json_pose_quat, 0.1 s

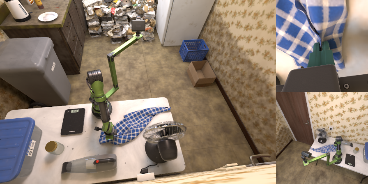R 239 -116 795, 1 0 -100, 64 -76 1, 4. Camera 534 -223 1819, -32 44 -84, 78 62 3
{"arm": {"position": [0.239, -0.116, 0.795], "rotation": [0.003, 0.939, 0.343, 0.003], "gripper": 0.004}}

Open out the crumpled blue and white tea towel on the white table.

{"arm": {"position": [0.236, -0.113, 0.801], "rotation": [0.002, 0.939, 0.343, 0.001], "gripper": 0.006}}
